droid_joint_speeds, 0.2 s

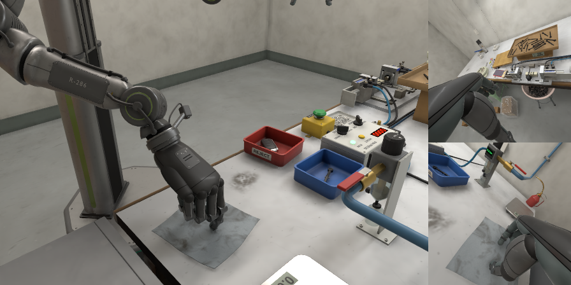R joints -15 41 85 18 -40 40, 397 -655 18, 0 -1 -100, 83 -55 0, 25, tips 18 26 148, 18 86 149, 8 51 88, -12 48 78, -26 47 71. L joints 33 13 97 10 -91 10, 728 266 303, 0 0 -100, -100 0 0, 114, tips 18 13 147, 25 -124 148, 5 -124 149, -15 -125 145, -33 -123 122. Torso joints 910. Camera 469 -1178 487, -7 87 -49, 100 8 -1

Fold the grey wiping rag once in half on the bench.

[-0.15, -0.21, 0.38, -0.46, -0.31, 0.42, 0.78, 0.000, 0.000, 0.000, 0.000, 0.000, 0.000, 0.000, 0.000, 0.000, 0.000, 0.000, 0.000, 0.000, 0.000, 0.000, 0.00, 0.00, 0.00, 0.00, 0.00, 0.00, 0.00, 0.000, 0.000, 0.000, 0.000, 0.000, 0.000, 0.000, 0.000, 0.000, 0.000, 0.000, 0.000, 0.000, 0.000, 0.000, 0.000]
